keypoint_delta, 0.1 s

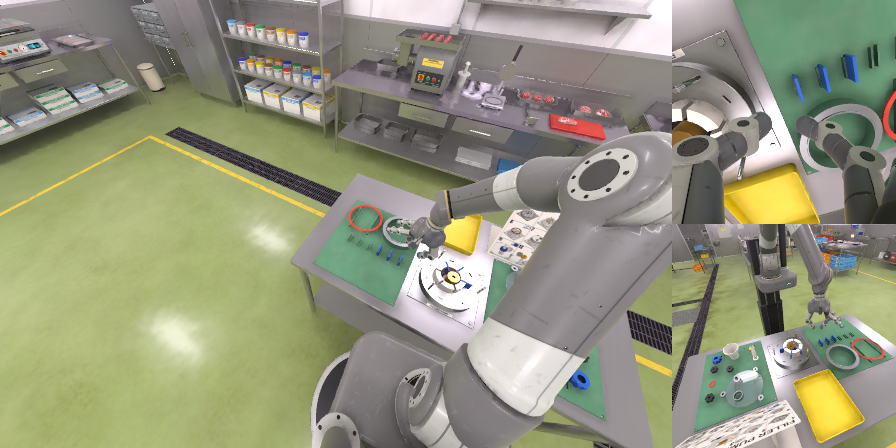R 309 750 444, -5 100 6, -60 -8 79, 24, tips 0 -25 176, 30 125 157, 0 23 178, -30 125 157. Base. Camera 911, 0 80 60, 100 0 0

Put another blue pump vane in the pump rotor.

R464511522500500506497501492t500500500i500500500m500499500r500500500 B500500500
